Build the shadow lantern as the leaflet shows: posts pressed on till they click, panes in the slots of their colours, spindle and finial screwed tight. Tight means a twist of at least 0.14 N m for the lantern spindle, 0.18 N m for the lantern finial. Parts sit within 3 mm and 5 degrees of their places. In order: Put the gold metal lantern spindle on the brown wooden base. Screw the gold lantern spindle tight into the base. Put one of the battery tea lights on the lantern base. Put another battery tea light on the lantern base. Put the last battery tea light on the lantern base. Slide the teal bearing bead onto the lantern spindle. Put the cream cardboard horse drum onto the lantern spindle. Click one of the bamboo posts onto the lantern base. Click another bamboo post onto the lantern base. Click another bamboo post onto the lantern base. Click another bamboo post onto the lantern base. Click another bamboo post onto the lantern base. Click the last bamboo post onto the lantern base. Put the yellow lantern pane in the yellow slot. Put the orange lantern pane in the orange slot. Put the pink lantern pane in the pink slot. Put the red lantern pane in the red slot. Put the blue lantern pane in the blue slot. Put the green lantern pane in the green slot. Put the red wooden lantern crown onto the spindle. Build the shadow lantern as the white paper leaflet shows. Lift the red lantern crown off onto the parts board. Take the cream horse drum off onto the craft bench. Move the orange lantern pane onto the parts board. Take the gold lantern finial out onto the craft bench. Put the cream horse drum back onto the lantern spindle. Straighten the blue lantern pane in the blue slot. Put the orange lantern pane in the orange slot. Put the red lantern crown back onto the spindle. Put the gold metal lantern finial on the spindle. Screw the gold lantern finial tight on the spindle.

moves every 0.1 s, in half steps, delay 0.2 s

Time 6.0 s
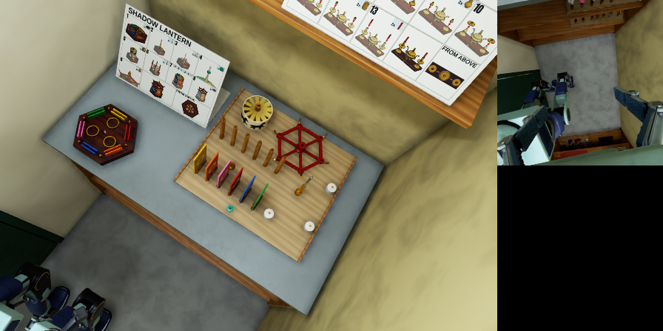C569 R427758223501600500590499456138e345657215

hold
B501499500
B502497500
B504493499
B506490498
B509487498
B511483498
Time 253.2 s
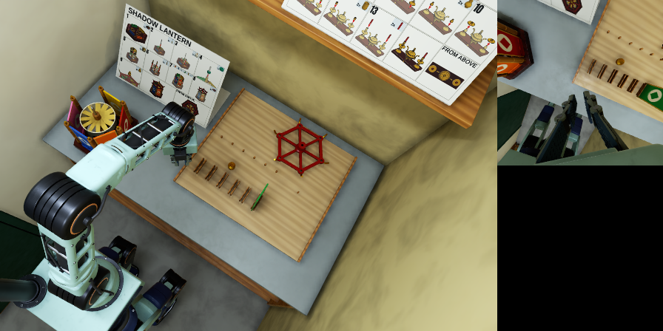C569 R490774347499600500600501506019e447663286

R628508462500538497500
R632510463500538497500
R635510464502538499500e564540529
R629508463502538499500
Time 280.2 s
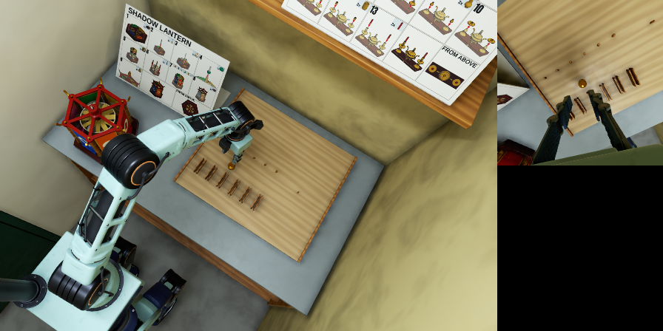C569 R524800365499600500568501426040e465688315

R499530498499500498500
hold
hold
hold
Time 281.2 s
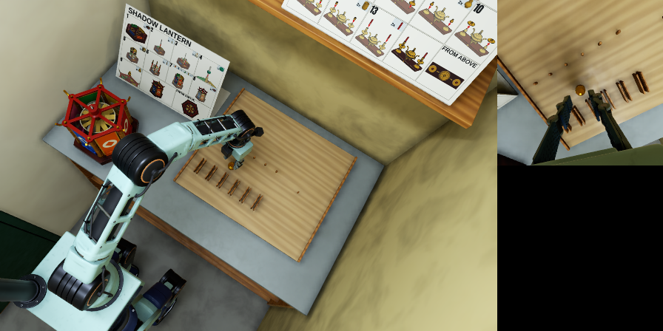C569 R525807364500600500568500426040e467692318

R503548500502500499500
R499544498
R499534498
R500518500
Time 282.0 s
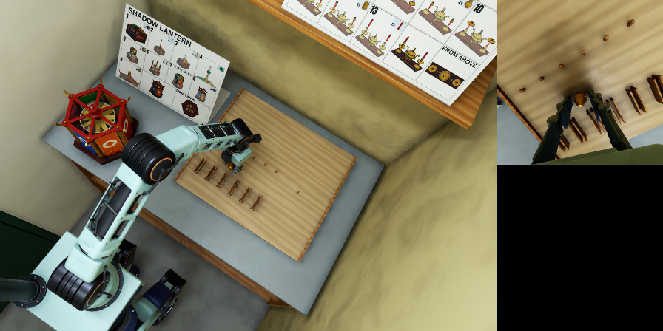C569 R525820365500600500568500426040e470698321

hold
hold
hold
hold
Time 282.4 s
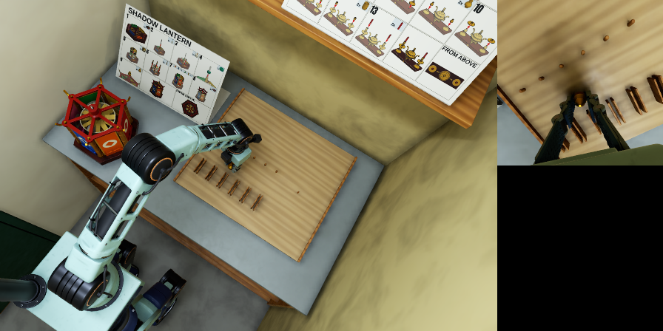C569 R525820365500600500568500426027e470698321

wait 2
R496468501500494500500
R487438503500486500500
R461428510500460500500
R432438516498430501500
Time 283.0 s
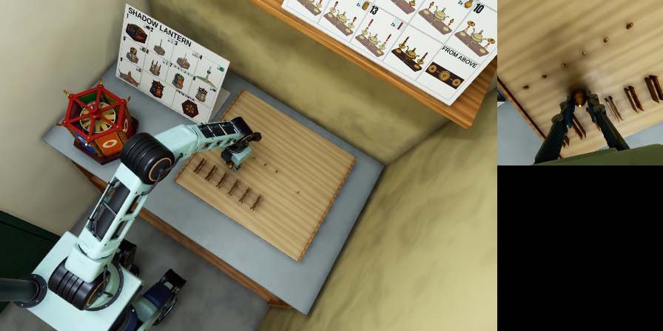C569 R524813365500600501571500430027e468694319

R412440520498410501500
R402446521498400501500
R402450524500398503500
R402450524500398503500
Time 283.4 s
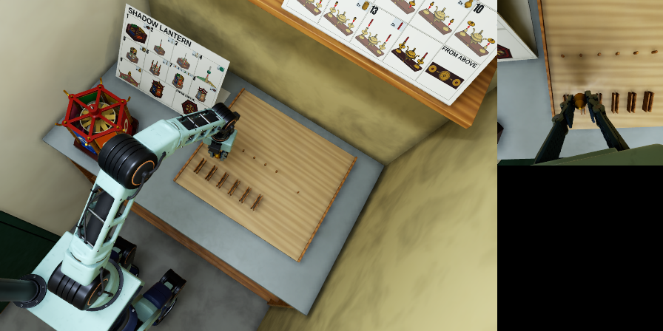C569 R506801369501600500599499486024e460682312

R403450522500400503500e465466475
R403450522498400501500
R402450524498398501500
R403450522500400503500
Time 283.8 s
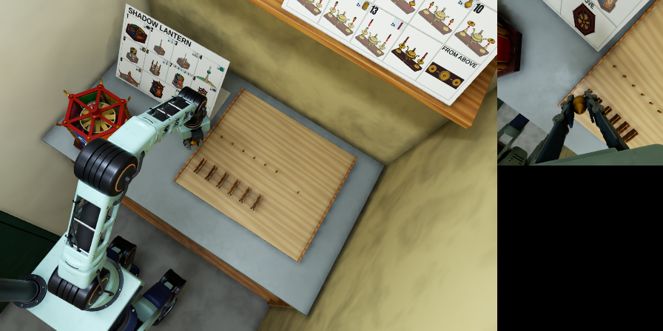C569 R484789374500600500580500560024e452674306

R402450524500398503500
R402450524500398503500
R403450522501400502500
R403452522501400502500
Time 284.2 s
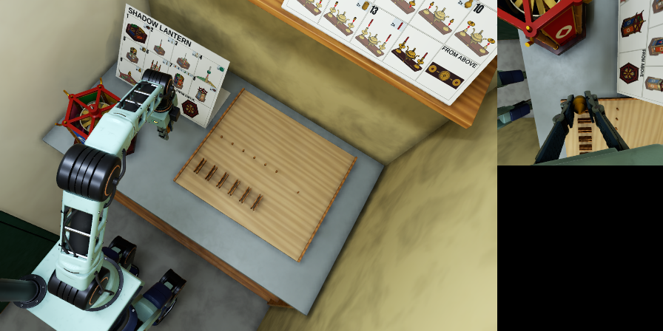C569 R463778379500600500514500599024e447670302

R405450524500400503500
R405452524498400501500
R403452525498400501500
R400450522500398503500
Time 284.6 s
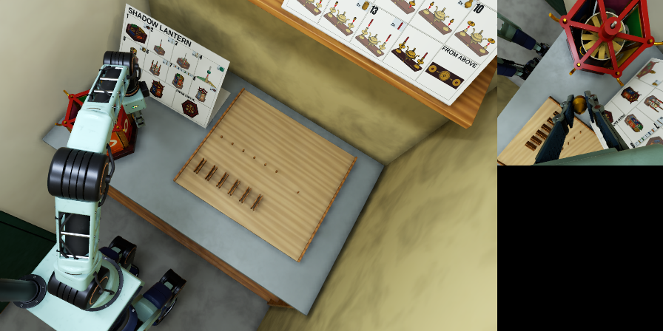C569 R441767384500600500442501581024e444669301

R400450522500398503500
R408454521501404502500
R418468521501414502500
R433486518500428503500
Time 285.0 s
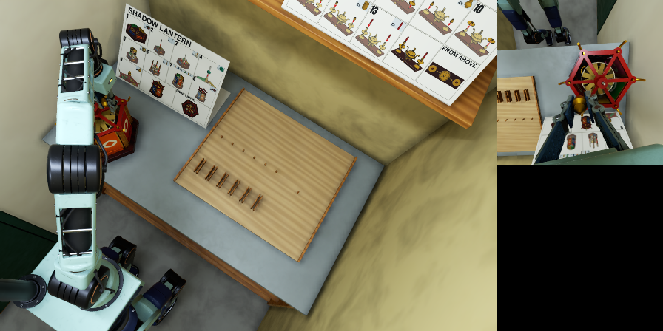C569 R419756388501600500401501517024e441671305

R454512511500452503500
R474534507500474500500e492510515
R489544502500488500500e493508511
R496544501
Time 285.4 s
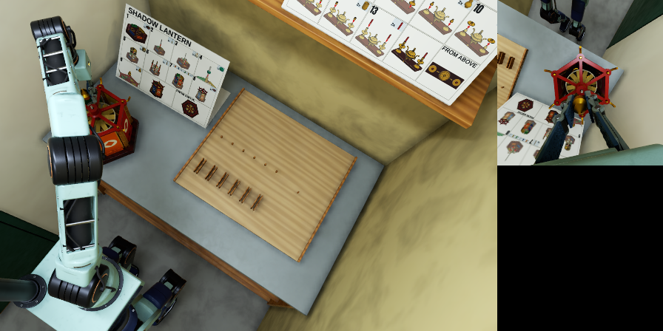C569 R409758391501600499402500478024e439674310

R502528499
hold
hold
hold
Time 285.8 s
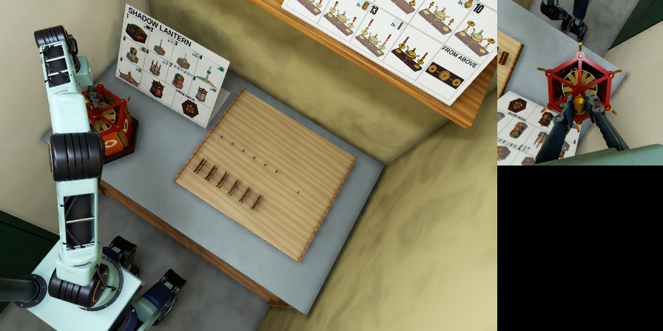C569 R408764391500600499403500476024e439675312

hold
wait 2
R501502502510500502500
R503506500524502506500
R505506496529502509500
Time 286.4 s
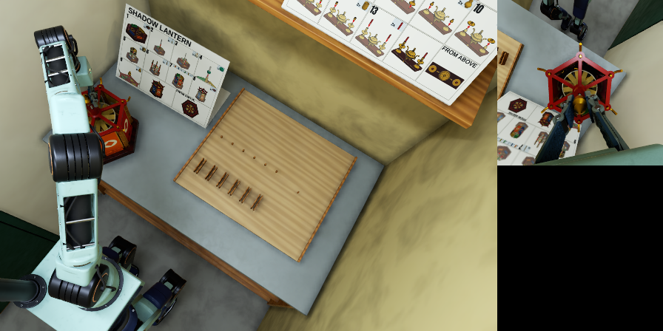C569 R408764391500600502403500476024e439674310

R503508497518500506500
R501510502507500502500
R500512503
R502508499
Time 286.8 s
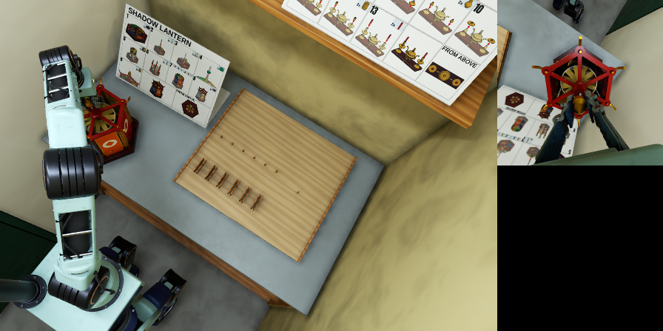C569 R409766391496599517403500477024e441669302

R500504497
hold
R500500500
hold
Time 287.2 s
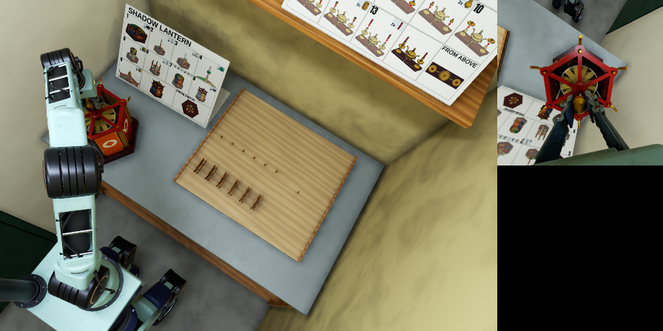C569 R409768391496598517403500477024e441669302

R500500500500500500515
R500500500500500500511
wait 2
R500500500497500500500
R500500500493502498500
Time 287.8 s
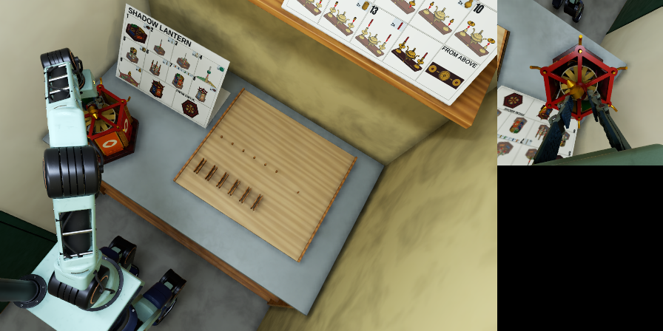C569 R409768391496598517403500477035e441669302

R500502503487502498500
R498504501486502496500
R498504501485502495500
R500502500486502496500
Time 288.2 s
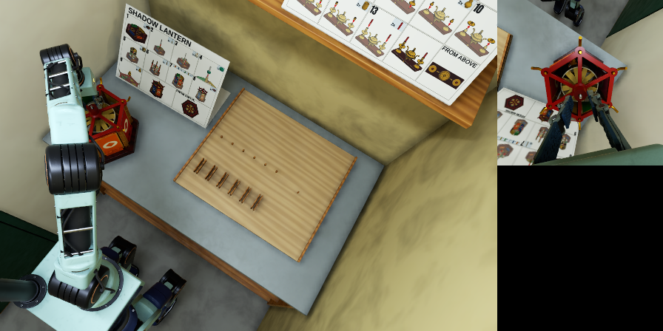C569 R409768391497599510402499478035e441672307

R500502500487502498500
R500502500492502499500
hold
hold
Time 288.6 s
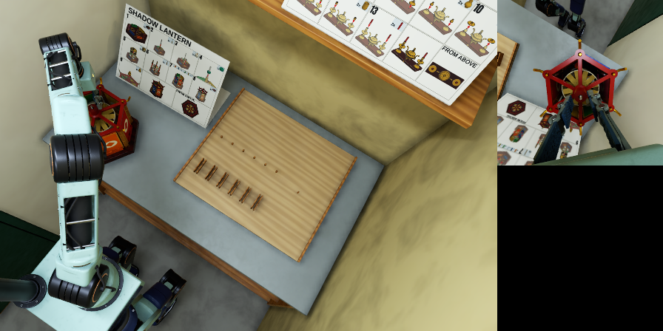C569 R409768391500600500402500480035e440676312

R500500500500500500465
hold
hold
hold
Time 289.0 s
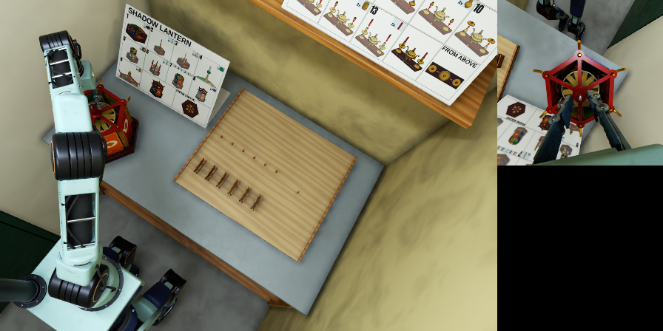C569 R409768391500600500402499480028e440676313

hold
hold
hold
R501500502502524499500
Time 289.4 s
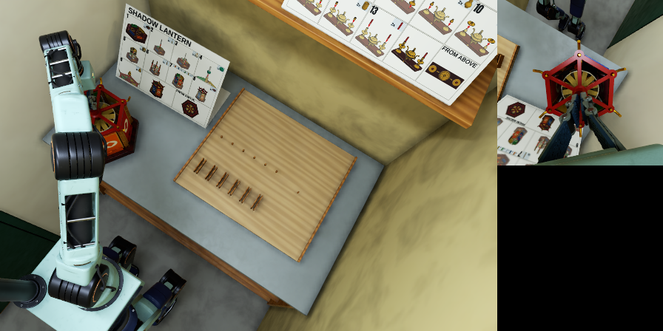C569 R409768391499600500402499480005e440676313

R501500502500560497500
R502500499500588497500
R502500499500604500500
R502500499500610500500
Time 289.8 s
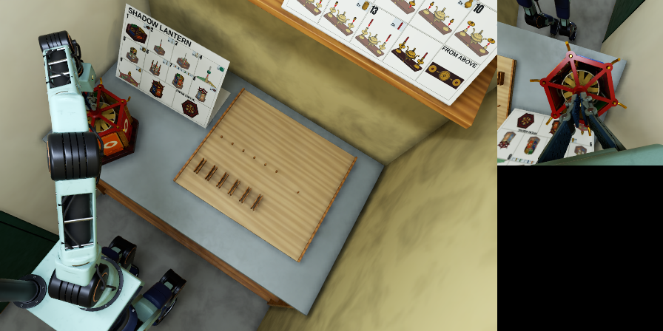C569 R409768391500600500402500520005e437675312

R501500502500612497500
R501500502499612496500
R500500500499612498500
R500500500500612500500
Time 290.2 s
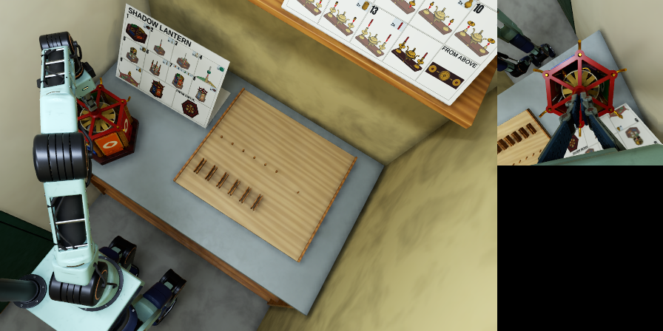C569 R409768391500600500450500587005e432674311

R500500500500612497500
R499498498500614497500
R498498501500612500500
R498500501500612500500
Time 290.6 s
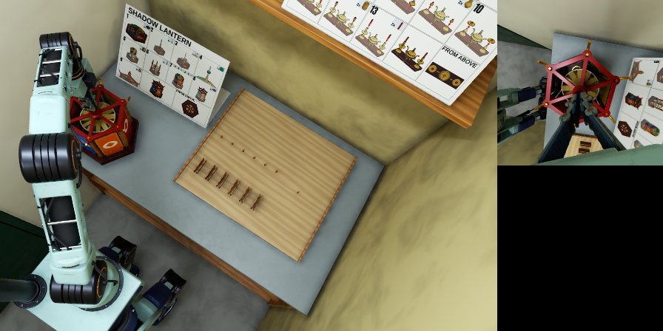C569 R409769391500600500533500594005e427673309

R498500501499610498500
R501500502500610497500
R501500502502610499500
R501500502502612499500
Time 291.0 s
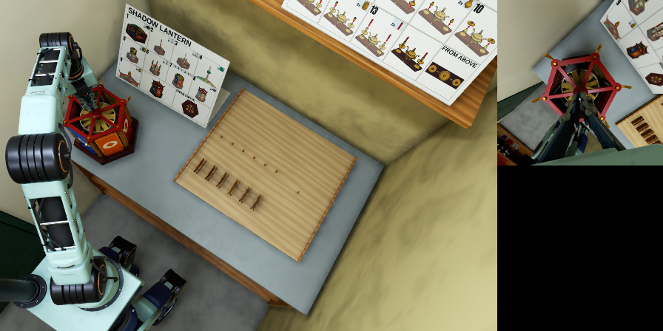C569 R409769391500600499593500537005e423673309

R502500499500612500500
R502500499499612498500e472500495
R500500500499610498500
R501500502500610497500
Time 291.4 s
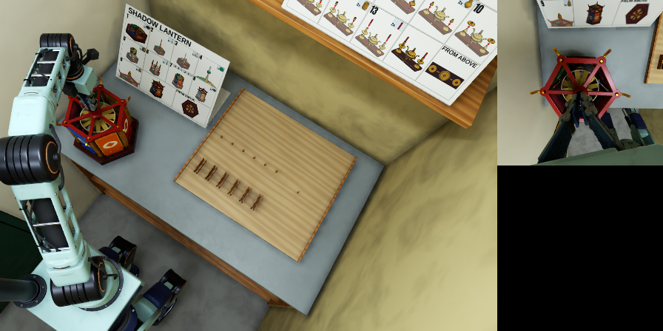C569 R409769391499600500588501453005e418672308

R500500500502612499500
R500500500502610499500
R500500500500612500500
R500500500500612500500
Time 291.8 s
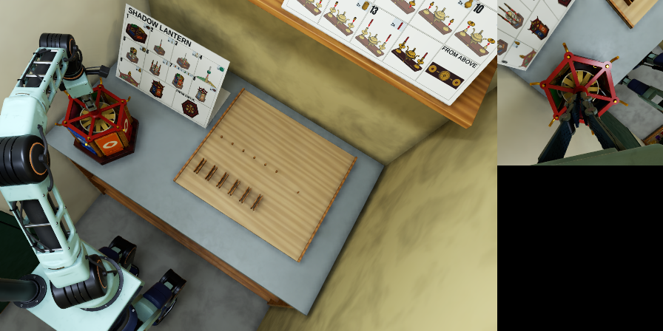C569 R409769391500600501523501403005e413673307

R500500500499612498500
R498500501500610497500
R500500503500612497500
R501500502502612499500
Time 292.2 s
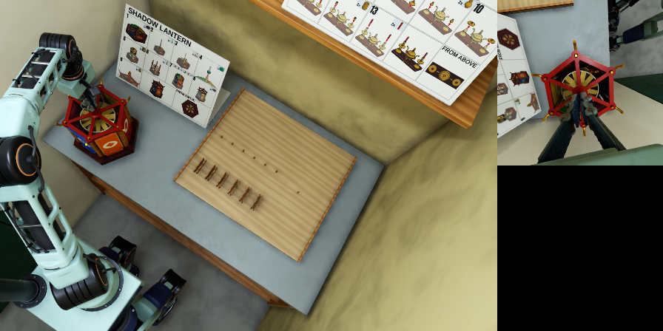C569 R409769391500600500442500419005e408674307

R501500502502612499500
R501500502502594499500e472512501
R501500502500566500500
R503502500499550498500e446526504
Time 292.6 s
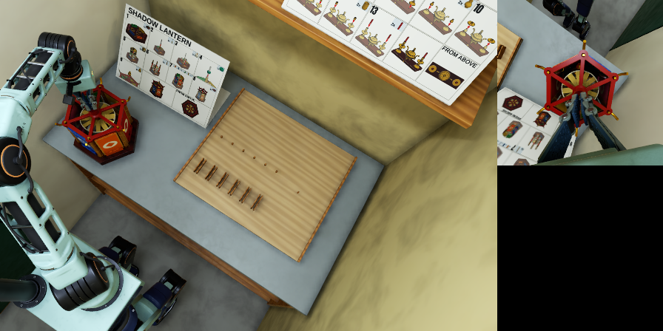C569 R408769391500600500401500486005e402676307

R503500500499536498500e422538504
R501500502500518497500
hold
hold
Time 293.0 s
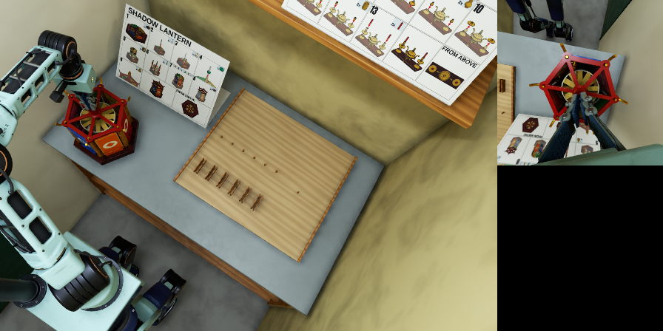C569 R408769391500600500401501513005e391681307

hold
R501500502500500500529
hold
hold
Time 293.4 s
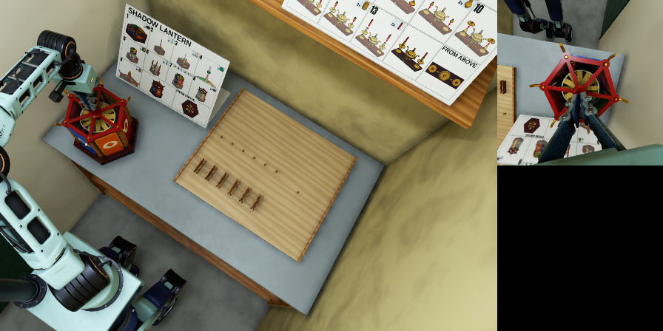C569 R409769391500600500401500513007e391681307

hold
hold
hold
R502500499500486500500
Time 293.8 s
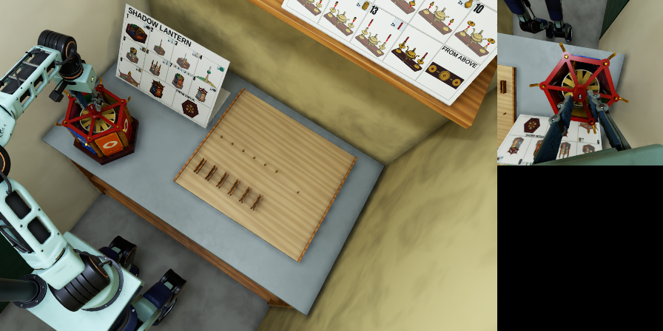C569 R409769391500600500401500513035e391681307

R502500499500452500500e507494496
R502500499500418500500
R499500498501398502500
R500500500501392502500
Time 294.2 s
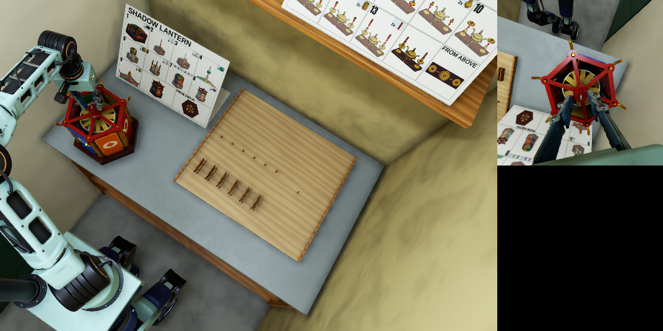C569 R409769391501600500402501478035e393680307

R502500499498388501500
R501500502498388501500
R501500502501386502500
R500498500501386502500e523492499
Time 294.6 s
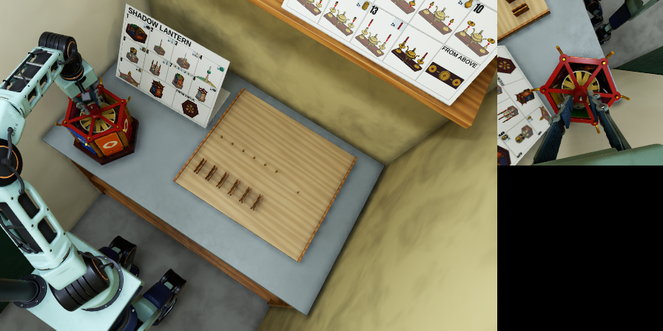C569 R409769391500600500450500413035e400676307

R500498500500388500500
R498500501500390500500
R500500500498388501500
R500500500498388501500
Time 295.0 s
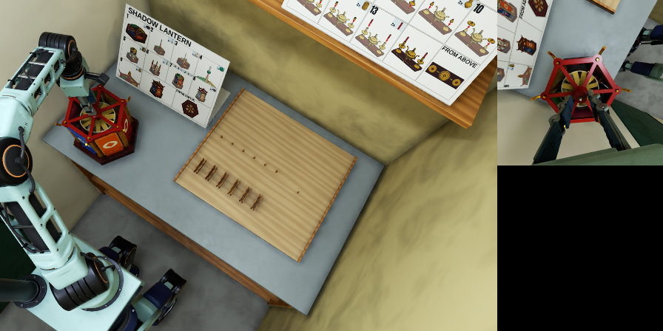C569 R409769391500600500533500406035e406675307

R500500500500388503500
R500500500500388503500
R500502500500390500500
R500502500500390500500e514498501
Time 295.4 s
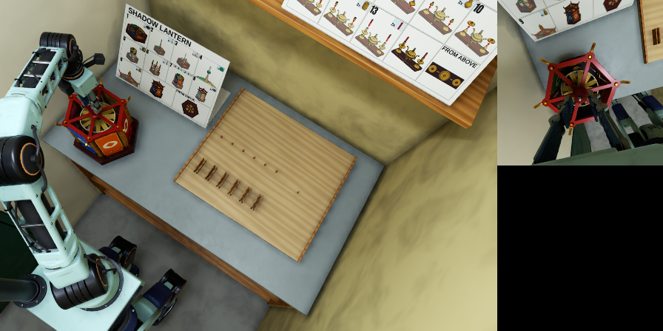C569 R409768391499600500593500464035e412673308

R499500498498388501500
R499500498498388501500
R500500500501388502500
R500500500501388502500
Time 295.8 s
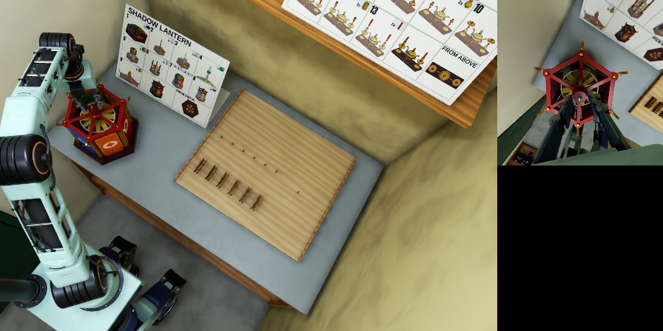C569 R409769391500600499589500546035e416673308

R502500499500390500500
R501500502500388500500
R500500500498388501500
R500500500498388501500e515500503
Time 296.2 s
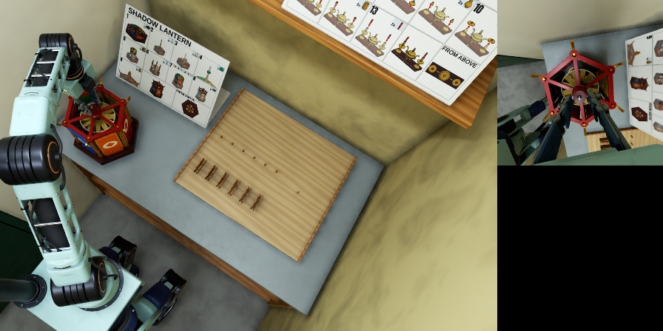C569 R409769391501600500522500597035e421673308

R500500500500388503500
R500500500501388502500
R500500500501388502500
R500500500500388500500
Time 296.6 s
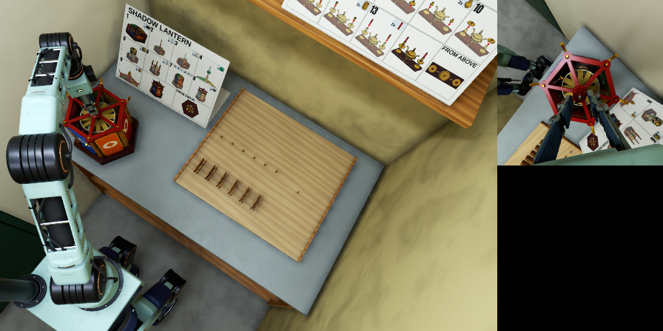C569 R409769391500600500442500581035e426673309

R500500500500388500500
R500500500498396501500
R500500500498414501500
R500502500500436500500
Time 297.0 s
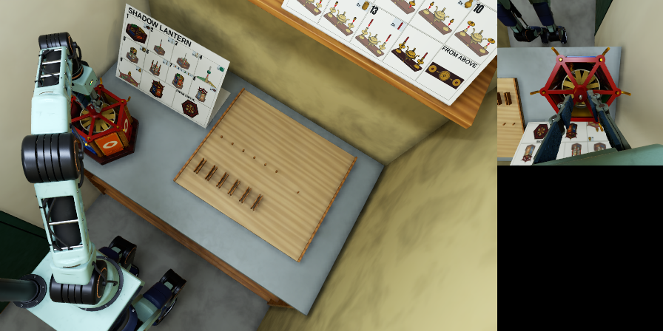C569 R409768391500600500401500511035e431673310

R500502500500464500500e521504503
R500500500
hold
hold
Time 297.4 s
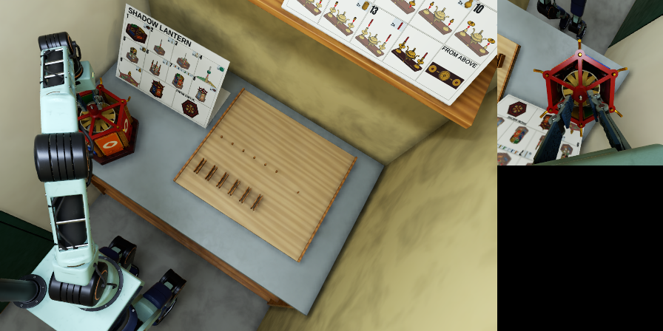C569 R409769392501600500402501480035e434674311

hold
hold
R500500500501500502465
hold
hold
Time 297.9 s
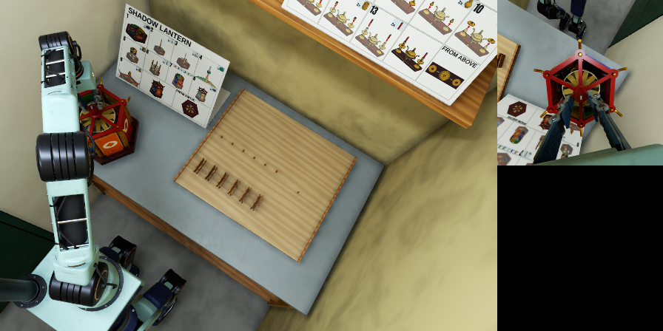C569 R409769392500600501402500480035e434674311

hold
hold
hold
hold
